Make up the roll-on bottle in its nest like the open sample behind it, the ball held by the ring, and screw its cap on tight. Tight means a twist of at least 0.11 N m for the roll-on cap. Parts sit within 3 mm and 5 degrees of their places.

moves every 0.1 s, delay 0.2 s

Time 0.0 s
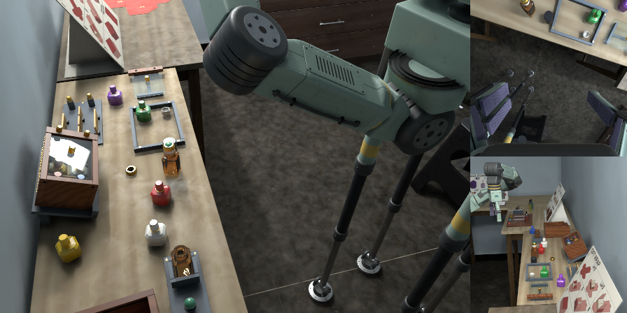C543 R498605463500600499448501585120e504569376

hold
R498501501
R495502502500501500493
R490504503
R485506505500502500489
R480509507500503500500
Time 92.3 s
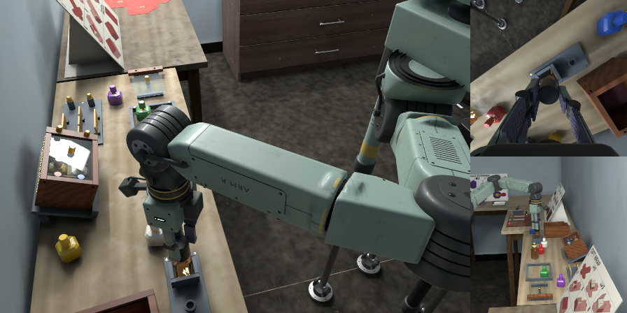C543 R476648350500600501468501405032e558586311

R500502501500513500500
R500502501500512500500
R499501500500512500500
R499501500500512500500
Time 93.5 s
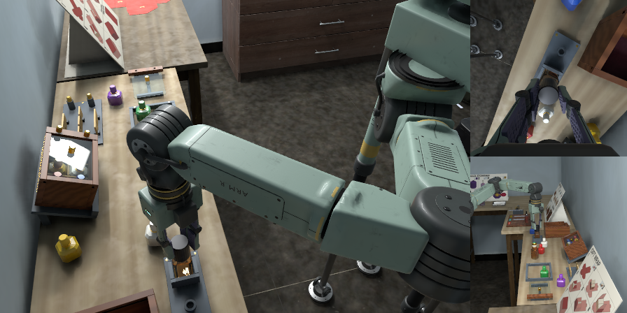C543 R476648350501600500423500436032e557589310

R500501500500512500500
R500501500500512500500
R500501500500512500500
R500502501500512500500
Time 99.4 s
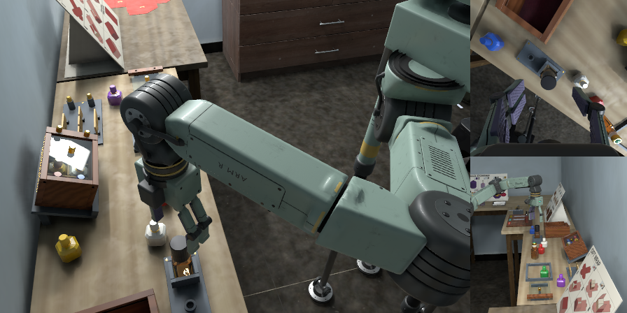C543 R476634350501600499419501559085e555591310

R508472512500500500521
R511478515
R513482517500500499510
R513486517
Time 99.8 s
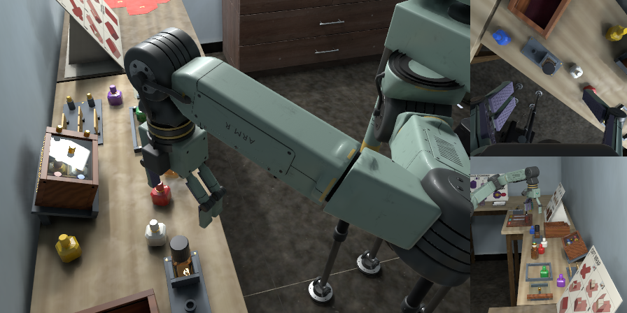C543 R480621355500600499419501559114e556584312

R512491515
R509494511
R505497507
R502499503
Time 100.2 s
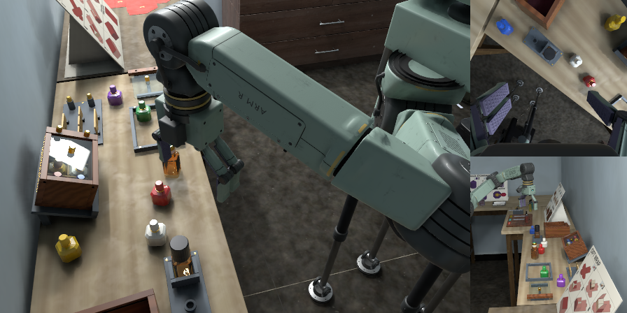C543 R485616362501600499419501559120e557580314

hold
R500500500
hold
hold
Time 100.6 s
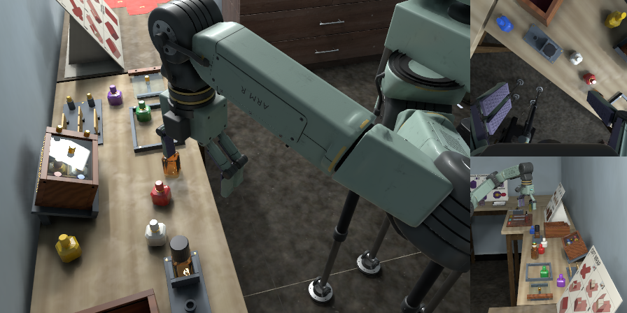C543 R486615363501600499419501559120e557579314

hold
hold
hold
hold
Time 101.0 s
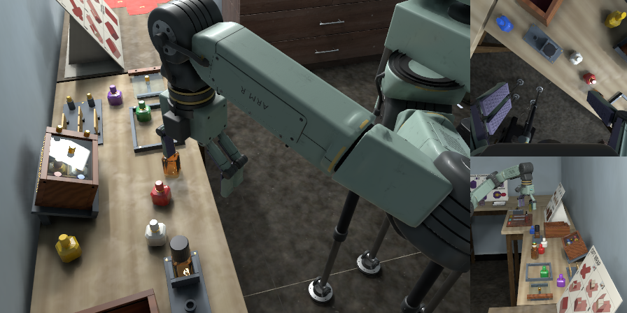C543 R486615363501600499419501559120e557579314

hold
hold
hold
hold
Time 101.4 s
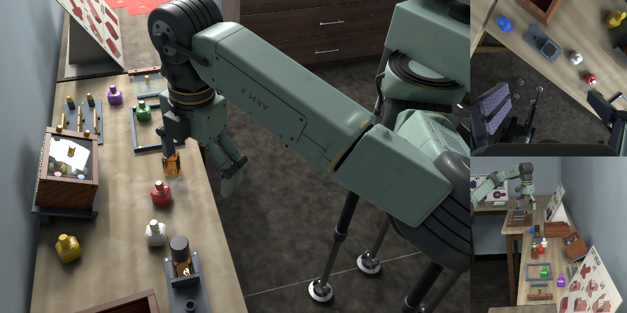C543 R486615363501600499419501559120e557580314

done
